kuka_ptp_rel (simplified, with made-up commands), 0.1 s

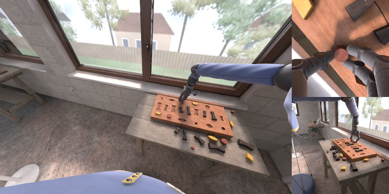R joints 93 25 -114 79 -64 7 1, 889 -140 69, 3 5 -100, -82 58 1, 19, tips 0 -23 176, 15 22 178, -15 16 177. Torso joints 713. Base. Camera 136 19 791, 67 21 -71, 29 -96 0

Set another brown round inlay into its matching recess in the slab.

PTP_REL {A1 -0.04, A2 -0.96, A3 -0.32, A4 -1.19, A5 -0.87, A6 0.75, A7 -0.22}
GRIP(4.6)
